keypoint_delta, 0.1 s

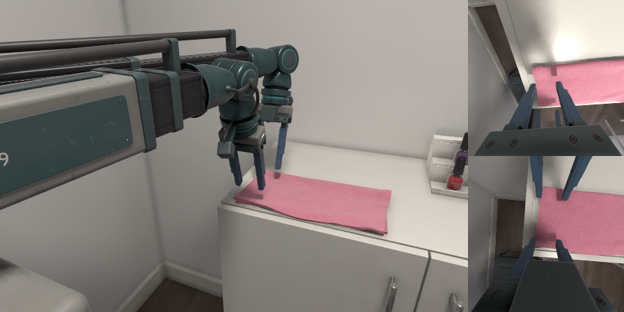R 24 325 589, 12 96 26, 91 0 -42, 41. L 71 325 682, -13 96 -26, 91 1 -42, 41. Camera 1175, -1 41 91, 100 3 0

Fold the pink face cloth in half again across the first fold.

R500502500501501500501501500 L500502500496501501504501498
